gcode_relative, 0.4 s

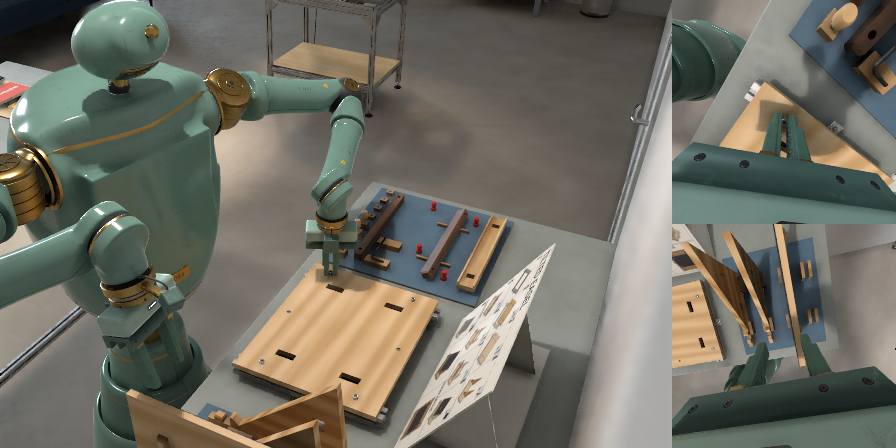R 472 -279 314, 26 5 -97, 27 -96 2, 45. L 301 305 51, 1 0 -100, 78 63 0, 8. Base. Camera 1084 -680 1037, -51 65 -56, 78 63 2

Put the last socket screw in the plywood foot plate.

T2 G91 G1 X0.1 Y-0.3 Z-0.6 A0.0 B-0.1 C-0.3 S15.5
